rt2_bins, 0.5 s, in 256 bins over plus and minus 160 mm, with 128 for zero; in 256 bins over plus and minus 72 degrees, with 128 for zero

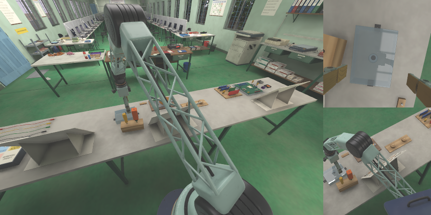R 890 269 111, 1 -1 -100, 100 5 1, 161. Camera 59 186 810, 70 -22 -68, -29 -96 0

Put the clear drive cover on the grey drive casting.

0 116 150 119 128 128 129 21
